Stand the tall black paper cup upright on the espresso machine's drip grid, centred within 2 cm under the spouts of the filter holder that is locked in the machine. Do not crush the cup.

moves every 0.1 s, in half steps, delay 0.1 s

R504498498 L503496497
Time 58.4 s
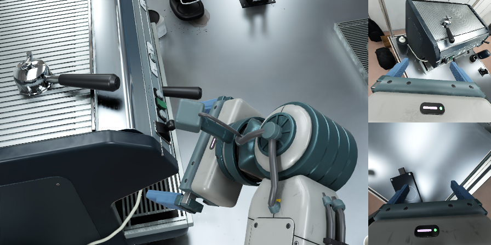C551 R687731436474596508563511576110e713715350 L489613332438564545538474589110e508605223

R504502498 L503502497
R504512498e499514503 L503512497e501510502
R501528497e498530501 L503528497e503526501
R501546497e498546501 L503546497e501544502
R502560499e499554498 L504558498e493564505
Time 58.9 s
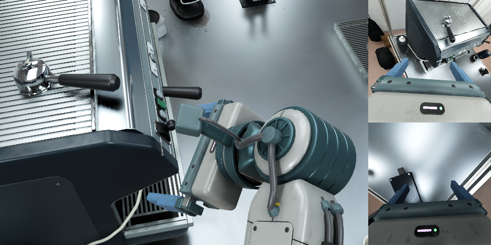C551 R687733436474596508564511576110e713717350 L489616332438564545538474589110e507607223

R502562499e499554498 L504560498e492568506
R502558499e500552500 L504556498e495560504
R501550497e500550500 L503550497e501550502
R503546497e499550503 L504546494e503544501
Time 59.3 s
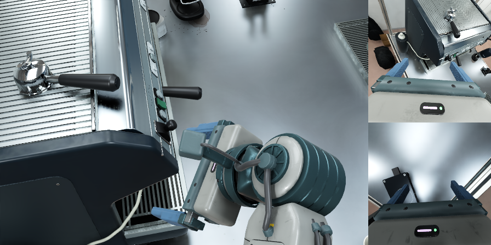C551 R687744436474596508564511576110e713727349 L489626333438564545538474589110e506619223

R503548497e501550502 L504546494e503546501
R504548498e499550503 L503548497e503546501
R504550498e499550503 L504548498e503546501
R502548499e499550503 L502548499e503546501
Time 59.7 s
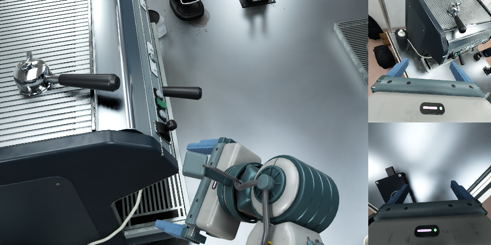C551 R687753436474596508564511576110e713735349 L489635332438564545538474589110e506628223

R502542499e499548503 L503542497e508534499
R501530497e498540505 L503528497e515516494
R503512497
L505500496
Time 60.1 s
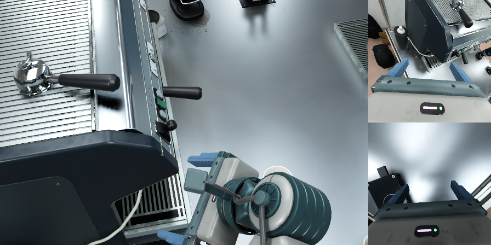C551 R687761436474596508564511576110e713744350 L489643333438564545538474589110e507635223

hold
hold
hold
hold
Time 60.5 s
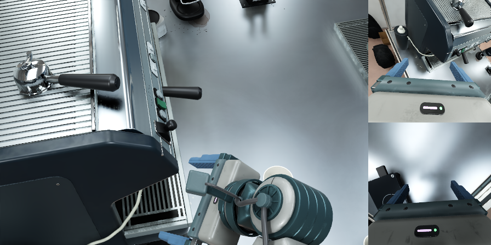C551 R687761436474596508564511576110e713745350 L489643332438564545538474589110e508635223

L517520510500506506500
L531544522498514512500
L548572536500522515500
L552584546502524516500
